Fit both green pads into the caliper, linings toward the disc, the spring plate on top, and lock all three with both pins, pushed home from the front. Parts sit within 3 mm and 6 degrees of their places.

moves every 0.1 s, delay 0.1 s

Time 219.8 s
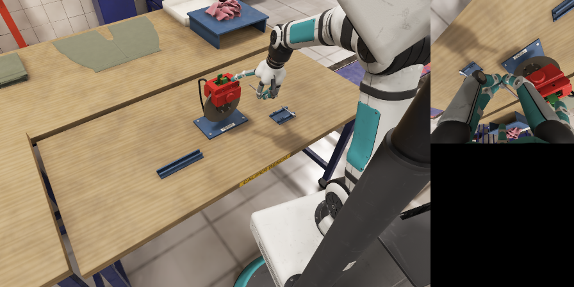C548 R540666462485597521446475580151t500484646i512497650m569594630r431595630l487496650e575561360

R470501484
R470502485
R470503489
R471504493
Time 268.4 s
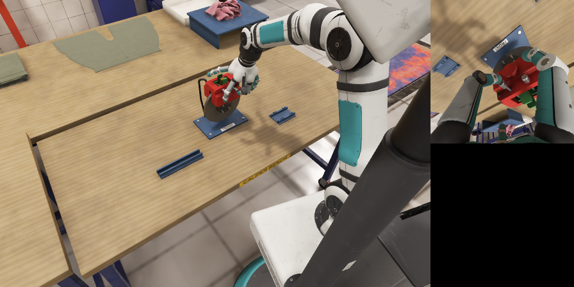C548 R520669473484595525449470580150t500484646i565478648m569594630r431595630l442482650e566566372

Rl501500498
Rl502500498
Rl502501499
hold
R501499500
R501499501
R500498501
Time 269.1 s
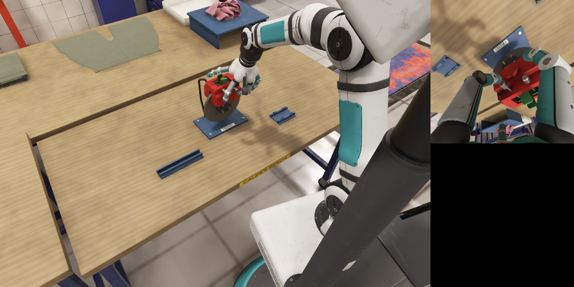C548 R520669473483595525448470580150t500484646i566478647m569594630r431595630l443482647e566566372

R500498502
R500499503
R500499503
R499499503
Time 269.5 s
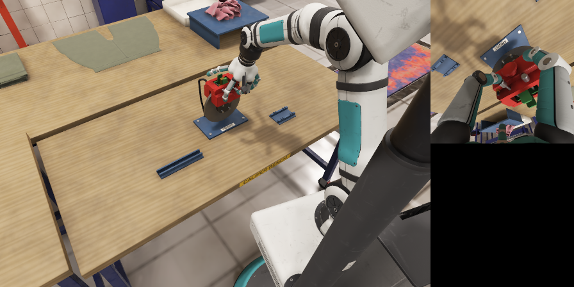C548 R519669474483595525448470580150t500484646i566478647m569594630r431595630l443482647e566567373

R499499503t500501499
R499499503t500505496
R499499504t500508495
R498499504t500511493
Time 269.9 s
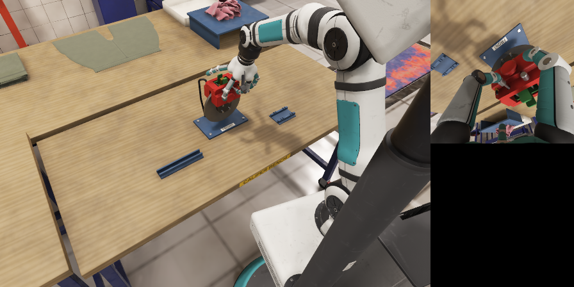C548 R519669475483595525448470580152t500482647i566478647m569594630r431595630l443482647e565567374

R498498505t500515492
R497498506t500518490
R497498506t500519489
R497497506t500519488
